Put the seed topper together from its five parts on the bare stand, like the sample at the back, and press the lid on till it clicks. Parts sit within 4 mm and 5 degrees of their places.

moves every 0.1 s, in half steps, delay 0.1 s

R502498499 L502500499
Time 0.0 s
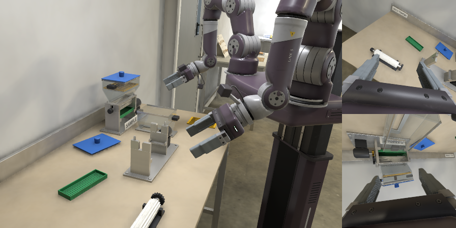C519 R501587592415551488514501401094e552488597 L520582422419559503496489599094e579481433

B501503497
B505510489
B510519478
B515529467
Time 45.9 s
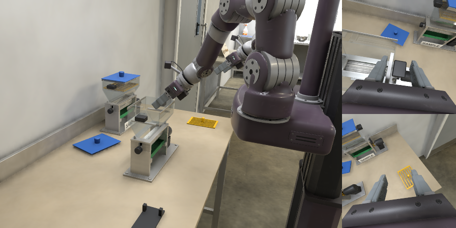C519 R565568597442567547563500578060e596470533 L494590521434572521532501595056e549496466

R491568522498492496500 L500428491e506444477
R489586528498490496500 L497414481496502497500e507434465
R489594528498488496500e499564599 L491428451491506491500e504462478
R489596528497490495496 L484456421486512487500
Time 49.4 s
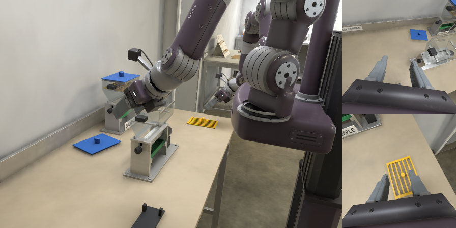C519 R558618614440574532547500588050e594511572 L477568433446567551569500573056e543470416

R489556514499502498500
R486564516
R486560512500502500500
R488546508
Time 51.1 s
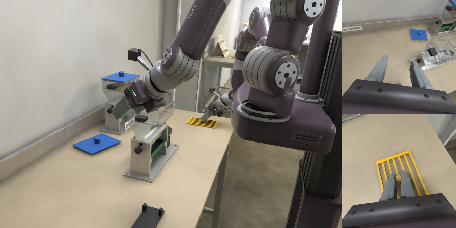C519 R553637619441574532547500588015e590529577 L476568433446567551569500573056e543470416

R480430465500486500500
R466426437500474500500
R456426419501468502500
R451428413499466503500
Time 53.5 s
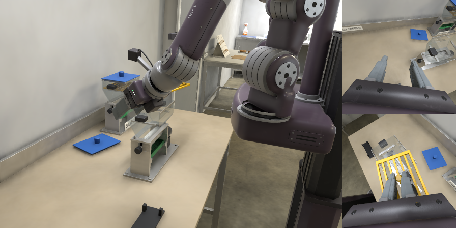C519 R501566519456575451425500567015e566469528 L476568432446567551568500573056e543470416

R467526431498472501500
R478518453499480503500
R492508475
R500500491
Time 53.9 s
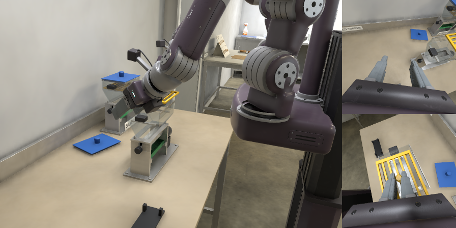C519 R494571504468575442413500549015e555474526 L476568432446567551568500573056e543470416

R504498498498500501500
hold
hold
R499500498502500499500
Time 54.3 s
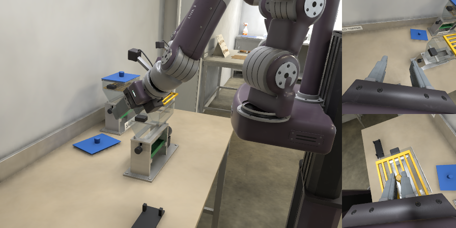C519 R494571503468574441412500548015e554475525 L476568432446567551569500573056e543470416

R495500496
R494502492504500498500
R494502492
R495502494503500501500
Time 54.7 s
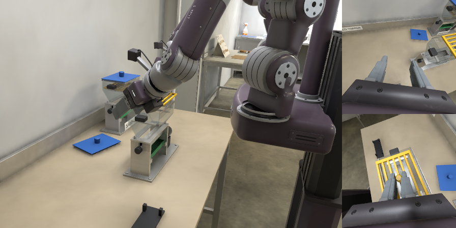C519 R493572502469576442412500548015e553475525 L476568432446567551569500573056e543470416

R495502494503500501500
R495502494504500500500
R495502494504500498500
R495502494504500498500
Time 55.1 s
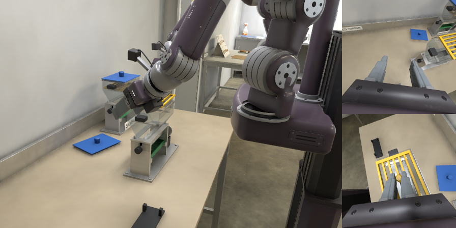C519 R491573500469577444412499548015e552475523 L476568432446567551569500573056e543470416

R494502492
R496504493503500501500
R498506496
R502508499
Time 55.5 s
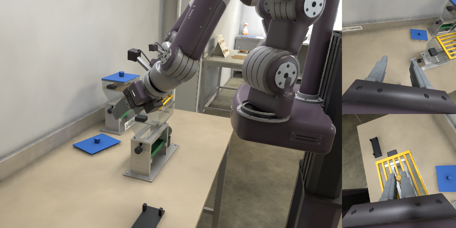C519 R489574499470578446412499548015e551476522 L476568432446567551569500573056e543470416

R503508501
R502508499
R501506497
R500508496
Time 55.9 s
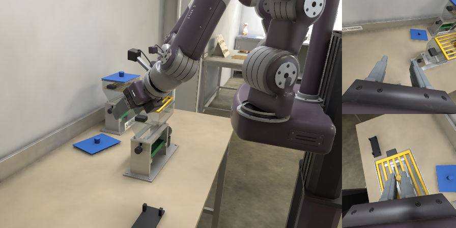C519 R489576498469579446412499548015e550477522 L476568432446567551569500573056e543470416

R503508496
R504508498
R503508501498500501500
R503508501496500500500
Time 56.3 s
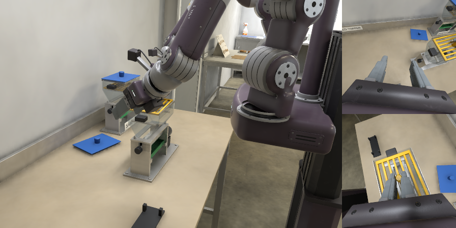C519 R489578498469579446412499548015e549478522 L476568432446567551569500573056e543470416

R503508501494500501500
R503510501495500503500
R504510503495500503500
R504508503
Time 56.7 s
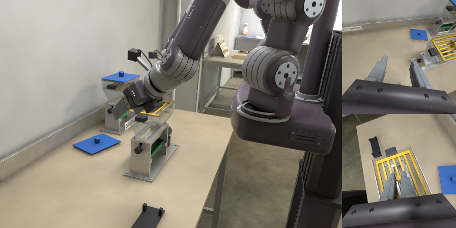C519 R489580498469576443412500548015e547480523 L476568432446567551569500573056e543470416

R504508503496500502500
R503510501496500502500
R503510501
R503510501
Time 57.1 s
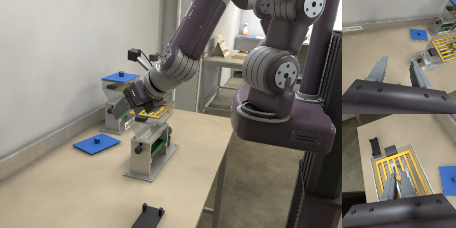C519 R489583498468574441412500548015e546483524 L476568432446567551569500573056e543470416

R503510501
R502510499
R502510499
R503510501
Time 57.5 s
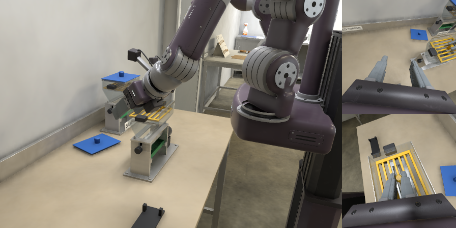C519 R489585498468574441412500548015e545485525 L476568432446567551569500573056e543470416

R503508501
R503504501
hold
hold
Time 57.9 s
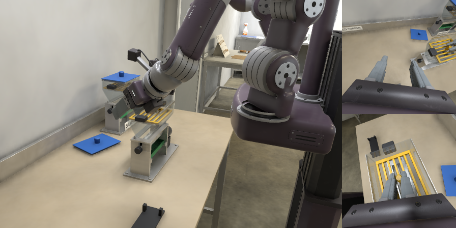C519 R489587498468574441412500548015e544486525 L476568432446567551569500573056e543470416

R504500498500500500523
hold
hold
R503498501
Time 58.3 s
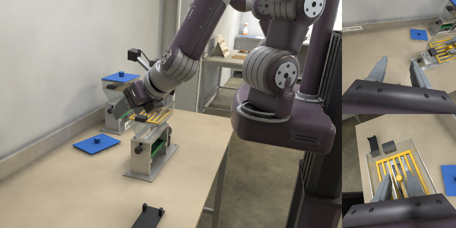C519 R489587498468575442412500548038e544486525 L476568432446567551569500573056e543470416

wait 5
R504498503
hold
hold
hold
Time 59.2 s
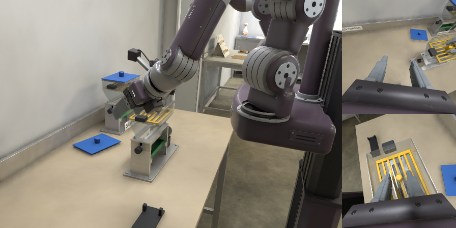C519 R489587499468574441412500548038e544486525 L476568432446567551569500573056e543470416

R502478499
R503452501
R501422502
R496408506498502501504
R472412523496512502500
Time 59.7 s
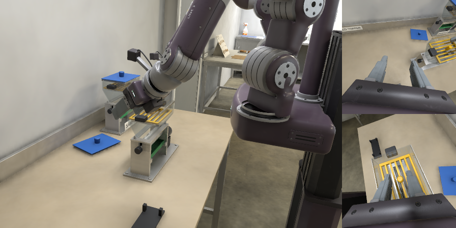C519 R489578499468574442412500548038e548480524 L476568432446567551569500573056e543470416

R444428544496522502508
R425450561496528505500
R417472567496532505504
R415498570494534505500
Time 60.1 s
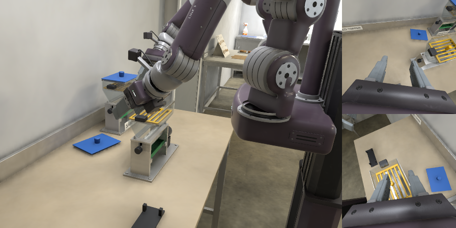C519 R479563507459572445420500559046e552474526 L476568432446567551569500573056e543470416

R418522569495534507503
R426548562496530506500
R438568554498528505500
R448582547498524505500
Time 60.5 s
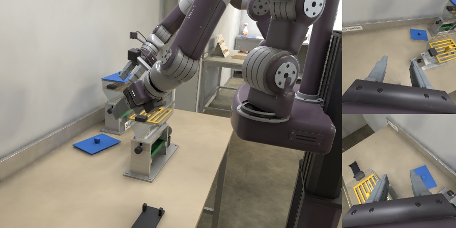C519 R462567520445569453435500576053e543482531 L476568432446567551568500573056e543470416

R456590541498520505504
R462594535498518505500
R464598532500518504500
R470598529500516504500
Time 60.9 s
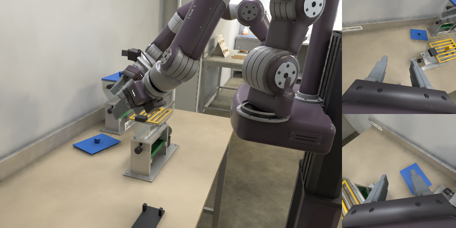C519 R450588530437566460447501585057e532503537 L476568432446567551568500573056e543470416

R473600527500514504503
R477598525499512503500
R478590523499512503500
R484572517499510503500
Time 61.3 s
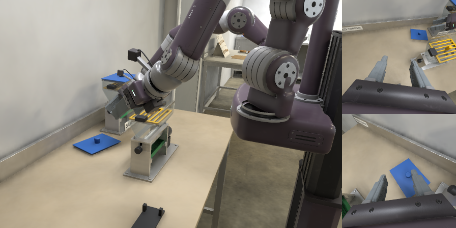C519 R444606534433565465454501589060e528518539 L476568432446567551568500573056e543470416

R490548512502508504500
R497524504
R502508499
hold
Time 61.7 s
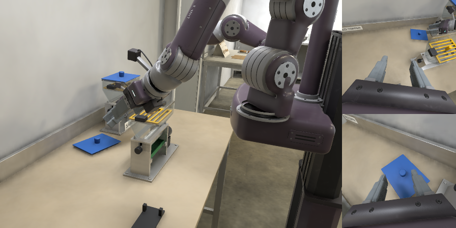C519 R441617537430564468459500591060e526529539 L476568433446567551569500573056e543470416

hold
R488514499
R476530497498502501500
R463548494
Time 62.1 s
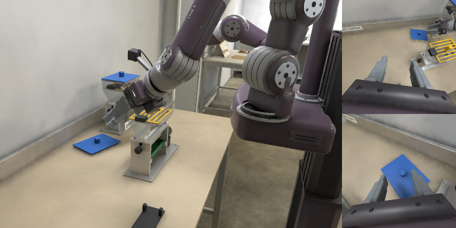C519 R441618537430564468459500591060e526531539 L476568432446567551569500573056e543470416

R459556494501504502500
R467554492
R478544491
R484534495
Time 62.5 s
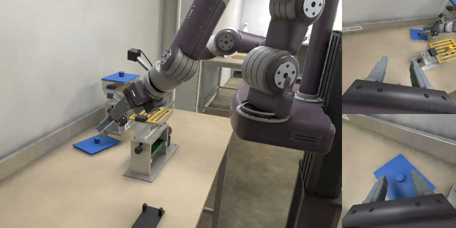C519 R433629535430564469460501592060e523546537 L476568433446567551568500573056e543470416

R488528495
R494516496
hold
hold
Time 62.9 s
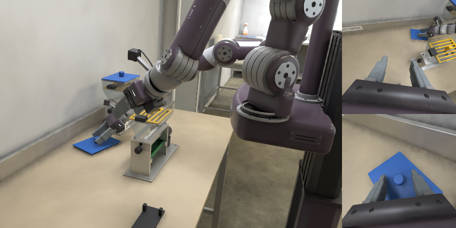C519 R430636534429564469461500592060e523556536 L476568432446567551568500573056e543470416

R503498501500500500460
R503498501500500500460
R504498500500500500460
R504498498501500502475
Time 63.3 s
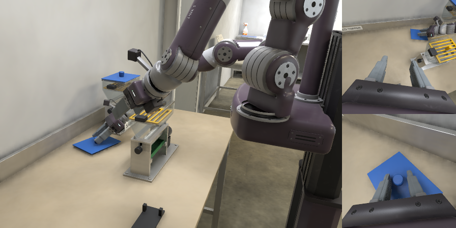C519 R430636534429564470461500592025e523556536 L476568432446567551569500573056e543470416

hold
R502498499500500500500
hold
hold
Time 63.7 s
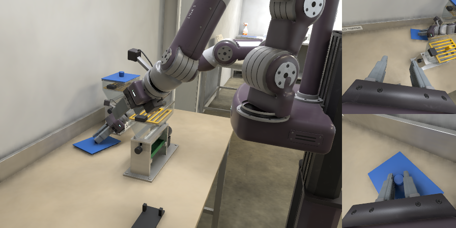C519 R430636534429564470461500592025e523556536 L476568432446567551569500573056e543470416

hold
R502474499
R504448498
R504420491500498500500
R511404481500496500500
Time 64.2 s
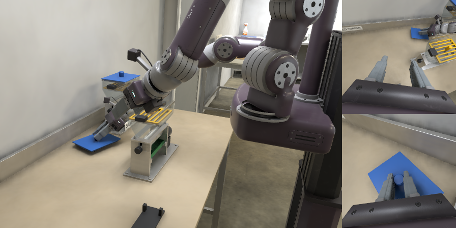C519 R430631534429563470461500592025e522550536 L476568433446567551569500573056e543470416

R515394472500494500500
R519394463499492498500
R521394458499492498500
R525396456499492498500
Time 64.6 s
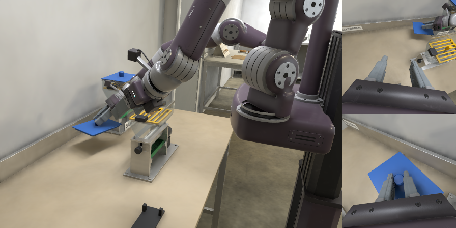C519 R433608528430564468458500591025e524522533 L476568432446567551569500573056e543470416

R526398455499490498500
R531400455498490501500
R536402452498490501500
R543406451499490498500
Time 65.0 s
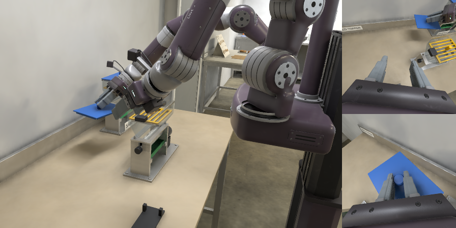C519 R438588519432563464453500588025e529503528 L476568432446567551569500573056e543470416

R549408450499490498500
R556414451500488500500
R568422452500488500500
R577432452499488498500
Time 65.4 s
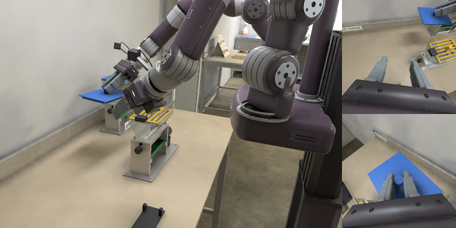C519 R449570509434563459447499585025e540486523 L476568432446567551569500573056e543470416

R589448455499488498500e559434483 Le500502500
R600464463499486498500
R605486473499486498500
R609508480499486498500
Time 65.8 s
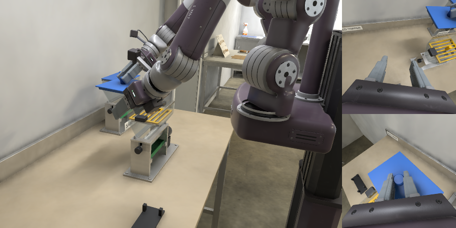C519 R465561501437564455441500581025e550476520 L476568432446567551569500573056e543470416

R605526489499488498500
R592534496499490498500
R562538498
R533536499500496500500
